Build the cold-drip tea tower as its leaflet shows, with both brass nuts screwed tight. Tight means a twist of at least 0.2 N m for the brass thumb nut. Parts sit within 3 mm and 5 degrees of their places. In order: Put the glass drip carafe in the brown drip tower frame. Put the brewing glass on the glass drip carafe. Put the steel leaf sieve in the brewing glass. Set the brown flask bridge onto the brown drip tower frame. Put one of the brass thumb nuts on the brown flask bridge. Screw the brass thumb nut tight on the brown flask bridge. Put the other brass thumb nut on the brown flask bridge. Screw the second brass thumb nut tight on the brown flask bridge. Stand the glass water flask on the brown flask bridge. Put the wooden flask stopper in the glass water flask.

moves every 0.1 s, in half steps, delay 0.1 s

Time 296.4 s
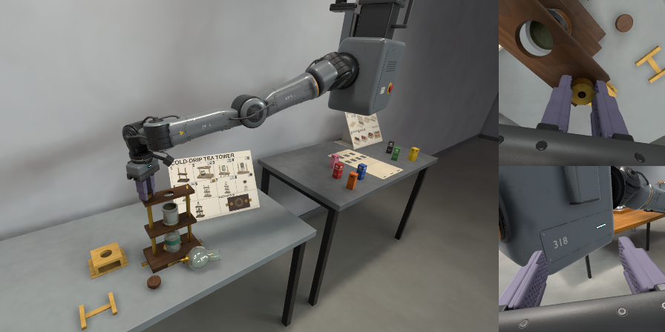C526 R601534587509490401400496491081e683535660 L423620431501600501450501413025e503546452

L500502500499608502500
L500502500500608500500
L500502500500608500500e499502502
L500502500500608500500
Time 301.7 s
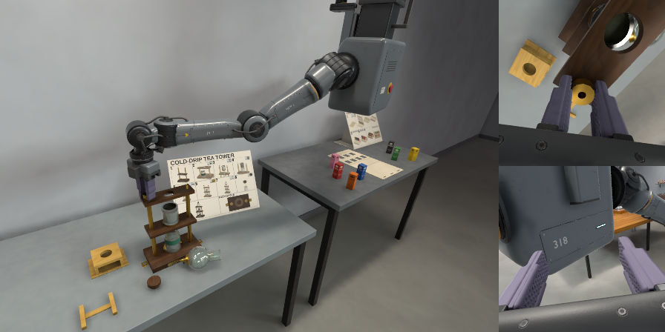C526 R602534587509490401400496491081e683535660 L423620431500600499583500444025e507564463

L496502501502608501500
L496502501501608503500
L496502501499606502500
L496502501499606502500
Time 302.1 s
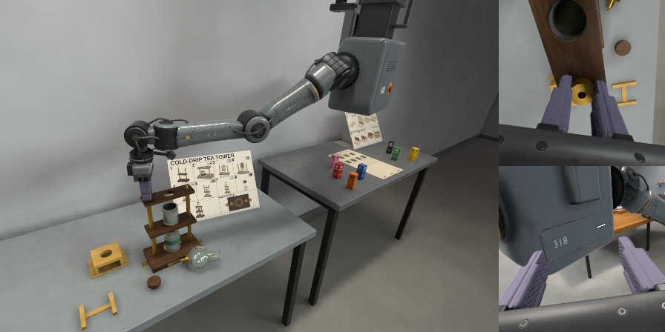C526 R601534587509490401400496491081e683535660 L423620431500600500505500400025e508562460

L496502501501608503500
L497502501502608501500
L497500501500608500500
L497500501500608500500
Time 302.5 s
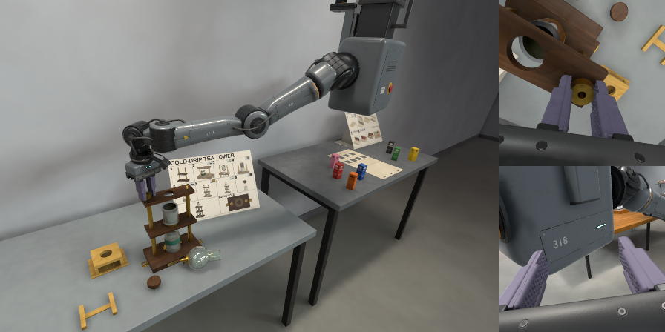C526 R601534587509490401400496491081e683535660 L423620431500600500430500429025e506556455

L497500501502608501500
L497500501502608501500
L497500501500608500500
L497500501500606500500
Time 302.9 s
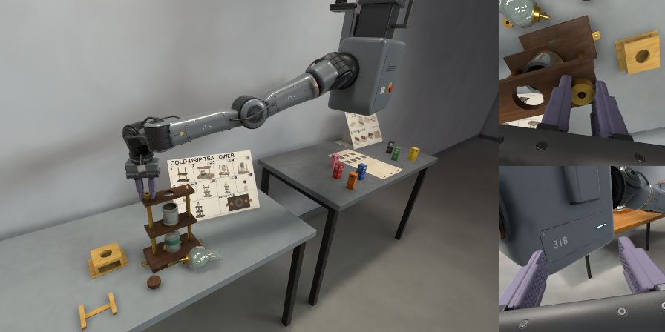C526 R601534587509490401400496491081e683535660 L423621431501600501400501503025e503548452

L497500501502608501500
L497500501502608501500
L497500501499606502500
L497500501499608502500
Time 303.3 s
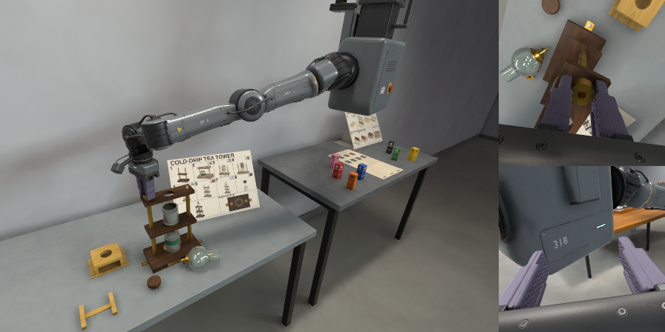C526 R601534587509490401400496491081e683535660 L423621431501600500434501575025e502543452

L497500501502608501510e502508501
L498500499502606501509
L498500499500600500500
L497500501500562500500
